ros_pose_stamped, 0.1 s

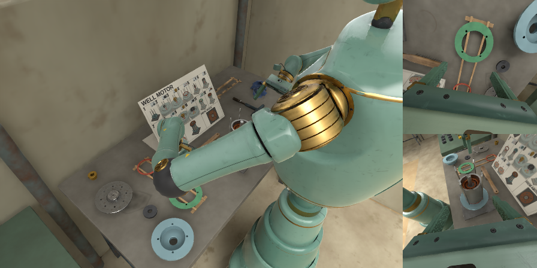R 345 -214 236, 8 82 -57, 99 -10 0, 100. L 422 254 145, 0 0 -100, -10 99 0, 100. Base. Camera -91 634 952, 50 -51 -70, -72 -69 -1
right_pose: {position: {x: 0.3451, y: -0.2143, z: 0.2359}, orientation: {x: -0.658, y: -0.595, z: -0.343, w: 0.309}}
right_gripper: {position: 0.1000}
left_pose: {position: {x: 0.4220, y: 0.2535, z: 0.1446}, orientation: {x: -0.050, y: 0.999, z: 0.000, w: 0.000}}
left_gripper: {position: 0.0997}
base: {forward: 0.0000, left: 0.0000, turn_left: 0.000}

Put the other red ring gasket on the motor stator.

right_pose: {position: {x: 0.3455, y: -0.2255, z: 0.2356}, orientation: {x: -0.656, y: -0.596, z: -0.343, w: 0.310}}
left_pose: {position: {x: 0.4222, y: 0.2535, z: 0.1445}, orientation: {x: -0.050, y: 0.999, z: 0.000, w: 0.000}}
base: {forward: 0.0009, left: 0.0120, turn_left: -0.006}
